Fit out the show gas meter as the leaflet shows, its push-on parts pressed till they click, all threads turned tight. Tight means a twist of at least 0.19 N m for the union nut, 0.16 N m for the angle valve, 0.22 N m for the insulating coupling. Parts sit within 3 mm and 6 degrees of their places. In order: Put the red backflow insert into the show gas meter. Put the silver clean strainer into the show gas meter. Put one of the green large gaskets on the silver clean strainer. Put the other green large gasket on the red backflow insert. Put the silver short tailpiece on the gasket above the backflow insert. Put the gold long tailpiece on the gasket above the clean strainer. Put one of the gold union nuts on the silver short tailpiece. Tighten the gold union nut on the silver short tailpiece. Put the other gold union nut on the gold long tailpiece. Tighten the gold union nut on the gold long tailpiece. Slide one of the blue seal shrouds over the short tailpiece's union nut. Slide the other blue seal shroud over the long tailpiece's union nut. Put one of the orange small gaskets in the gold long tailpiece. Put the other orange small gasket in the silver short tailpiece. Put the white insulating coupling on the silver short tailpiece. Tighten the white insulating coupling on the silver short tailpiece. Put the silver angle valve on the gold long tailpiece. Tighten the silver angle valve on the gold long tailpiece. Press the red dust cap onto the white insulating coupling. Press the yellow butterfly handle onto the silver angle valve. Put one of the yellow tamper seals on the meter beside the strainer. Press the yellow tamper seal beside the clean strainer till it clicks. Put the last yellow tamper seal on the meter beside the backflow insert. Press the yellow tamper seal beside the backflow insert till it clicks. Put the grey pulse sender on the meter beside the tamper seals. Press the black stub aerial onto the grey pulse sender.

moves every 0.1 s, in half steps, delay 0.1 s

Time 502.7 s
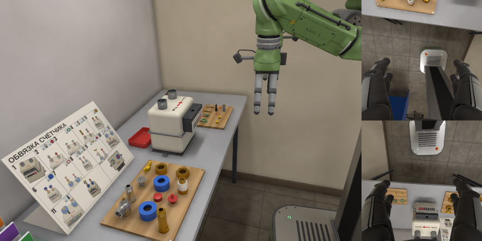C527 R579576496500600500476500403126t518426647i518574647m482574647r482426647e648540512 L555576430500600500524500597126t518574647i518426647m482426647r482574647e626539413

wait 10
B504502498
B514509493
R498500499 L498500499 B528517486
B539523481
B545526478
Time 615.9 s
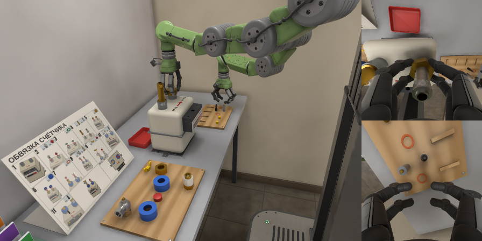C527 R548653601500600500423500564033t518475630i518524631m482524630r482476631e590583536 L481603530500600501538499592027t520519645i518476646m482479646r482524646e530539469

L503496497t500501500i500499500m500499500r500501500
L503496497t499502500i500499500m500498500r500501500
Lt499502500i500498500m500498500r500501500
L502490495t499509500i500493500m500492500r500507500
L502470495t499511500i500492500m500490500r500507500
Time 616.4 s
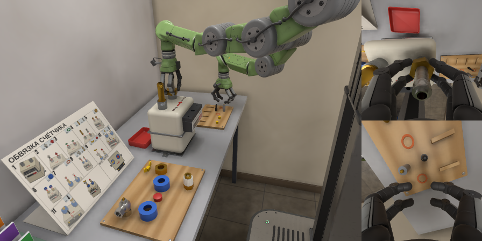C527 R548653601500600500423500564033t518475630i518524631m482524630r482476631e590583536 L481603530500600501540499592034t520523645i518473646m482476646r482526646e530539469

L504448494t499507500i500496500m500494500r500504500
L504422494t499502501i500500501m500498500r500500501
L502406490500490500500t499499501i500502500r500499500
L500396485500464500500i500502500r500499500
L498398475499442498500
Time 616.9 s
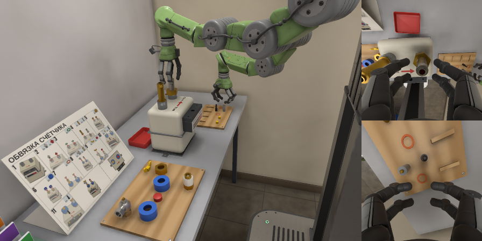C527 R548653601500600500423500564033t518475630i518524631m482524630r482476631e590583536 L481587530499600501537499593047t519531646i518468647m482468646r482531647e530534469

L497408462499428498500
L494428448497424499500
Re495498504 L492454434497426499500e498482468
Re495498504 L489478420499426498500e502492454
L488508408499418498500e504512446
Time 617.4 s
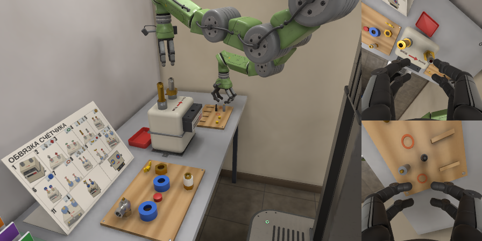C527 R548653601500600500423500564033t518475630i518524631m482524630r482476631e590583536 L479566519499600501476499597046t518531647i518469646m482469646r482531646e530527463

L486532404499412498500e507528443
L485550405497408499500e508538445
L486562408497406499500e509544449
L489572416499406498500e511550452
L490576422499406498500
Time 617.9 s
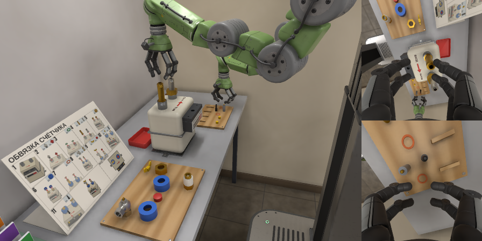C527 R548653601500600500423500564033t518475630i518524631m482524630r482476631e590582536 L475575495498600501413498549046t518531647i518469646m482469646r482531646e533535447

L489580427499406498500
L488584429499406498500
L490588433499408498500
L492588438498408501500
L492592445498408501500
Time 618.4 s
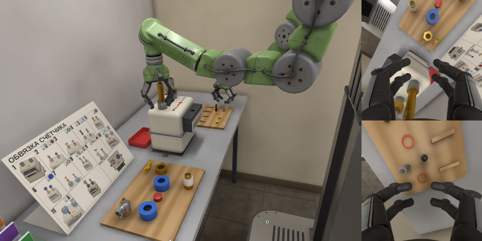C527 R548653601500600500423500564033t518475630i518524631m482524630r482476631e590583536 L472597476500600500407500464046t518531647i518469646m482469646r482531646e535555436

L494594448500408500500
L494594453500408500500
L495596457501406502500
L496598463501406502500
L498600468501420502500
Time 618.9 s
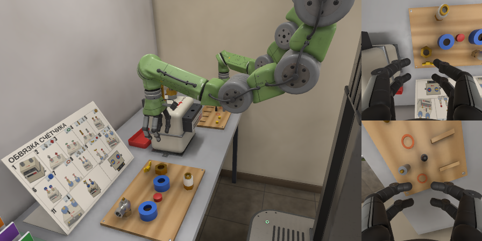C527 R548653601500600500423500564033t518475630i518524631m482524630r482476631e590583536 L470623463500600499467499405046t518531647i518469646m482469646r482531646e538572430

L498590479501456502500
L499576487503484501500
L500554494
L501536497
L502516499
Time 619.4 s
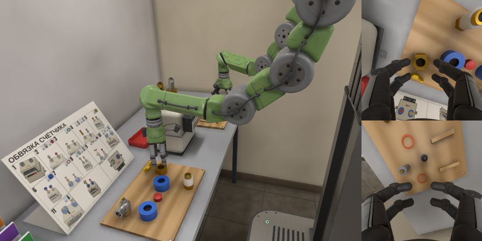C527 R548653601500600500423500564033t518475630i518524631m482524630r482476631e590583536 L469646458501600500506500400046t518531647i518469646m482469646r482531646e539578427

hold
hold
L501498497
hold
hold
L499500498
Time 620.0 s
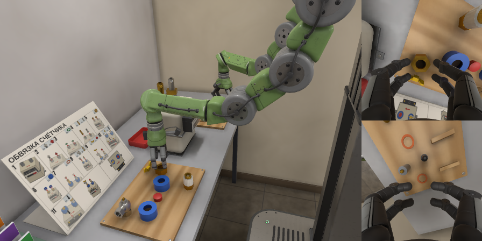C527 R548653601500600500423500564033t518475630i518524631m482524630r482476631e590583536 L469648458500600500505500400046t518531647i518469646m482469646r482531646e539579427

L499502498
hold
hold
L503518501500498500500
L504534500500496500500
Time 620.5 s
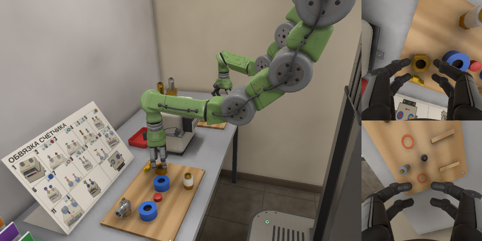C527 R548653601500600500423500564033t518475630i518524631m482524630r482476631e590583536 L468649459500600500505500400046t518531647i518469646m482469646r482531646e539578427

L503534501
L502526499t500497500i500502500m500502500r500498500
L502518499501500502500t500492500i500508500m500508500r500492500
L501510497t500489500i500511500m500511500r500488500
L501504497t500499500i500501500m500501500r500499500
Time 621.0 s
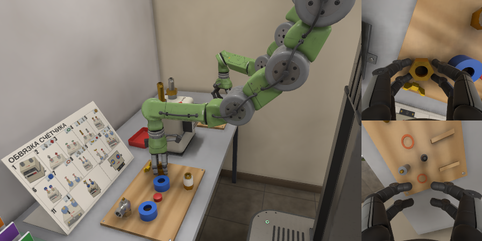C527 R548653601500600500423500564033t518475630i518524631m482524630r482476631e590583536 L469657459500600500507500400037t518526647i518473646m482473646r482527646e538579428

Lt500493498i500510498m500510498r500490497
Lt500485494i500522492m500522492r500478491
Lt500475489i500534484m500534484r500466484
Li500533484m500533484r500467484
Lm500532485r500468485
L502494499t500478491i500532485
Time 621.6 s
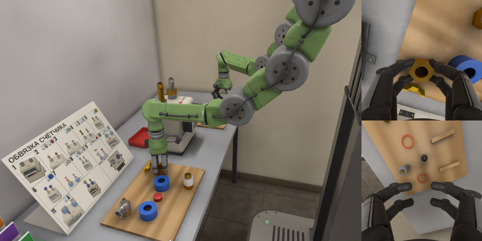C527 R548653601500600500423500564033t518475630i518524631m482524630r482476631e590583536 L469657459500600500507500400026t519521645i518478645m482478645r482521645e538579428

L502478499
L502458499500498500500
L500432500500492500500
L501416502500482500500
L500408506500472500500
